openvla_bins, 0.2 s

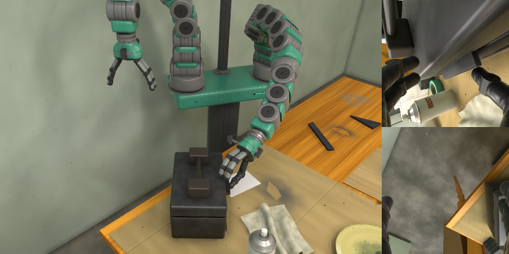R -198 -147 1144, 0 83 56, 98 10 -15, 126, tips 0 -75 146, 12 74 147, -12 74 147. L 117 159 1049, -57 78 -26, 34 51 79, 64, tips 0 41 145, 12 -39 147, -12 -39 147. Camera 841, 0 -83 -56

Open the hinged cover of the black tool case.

128 128 128 128 128 128 255 128 128 128 128 128 128 128 128 128 120 122 124 123 133 125 128 128 128 128 128 128 128 128 128 128
